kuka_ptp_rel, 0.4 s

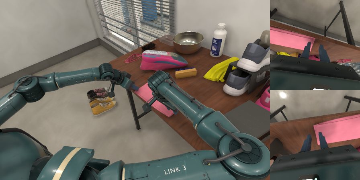R joints 102 76 -102 115 74 -85 80, 440 -392 40, 25 -20 -95, 63 78 0, 26. L joints 92 -13 -102 51 -97 49 -150, 596 -191 29, 44 -38 -81, 64 77 -1, 29. Torso joints 205. Camera -18 -404 579, 71 25 -66, 19 -97 -16

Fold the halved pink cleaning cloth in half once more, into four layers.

R: PTP_REL {A1 0.11, A2 -15.45, A3 0.63, A4 -17.91, A5 7.58, A6 -0.67, A7 -4.50}
R: GRIP(30.7)
L: PTP_REL {A1 0.16, A2 2.59, A3 -1.01, A4 4.90, A5 -3.74, A6 -4.54, A7 4.80}
